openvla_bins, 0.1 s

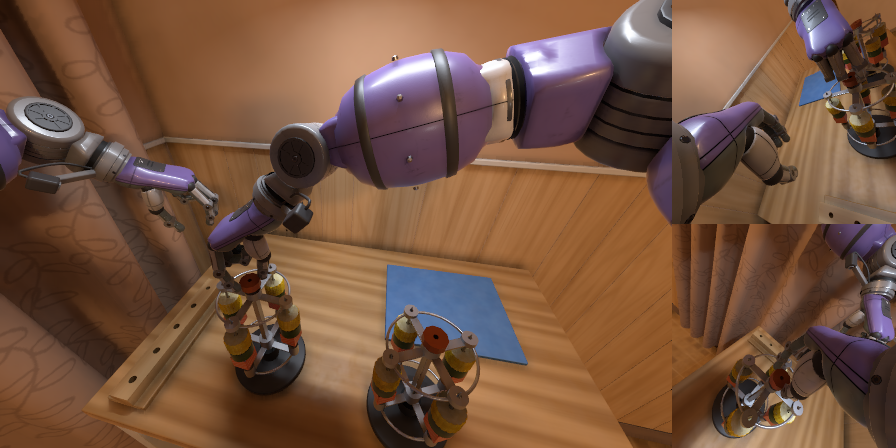R -137 86 384, 0 82 57, -100 -2 3, 7, tips 1 32 124, 28 63 126, 7 44 70, -10 41 63. L -276 -5 476, 10 74 67, -92 32 -22, 39, tips 15 -20 124, 24 -74 125, 7 -74 125, -10 -40 66. Base. Camera 529, 0 -82 -57

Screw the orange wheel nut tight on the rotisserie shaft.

128 128 128 128 128 128 0 129 127 128 126 129 128 128 128 128 128 128 128 128 128 128 128 128 128 103 128 128 128 128 128 128 128 128 128 128 128 128 128 128 128
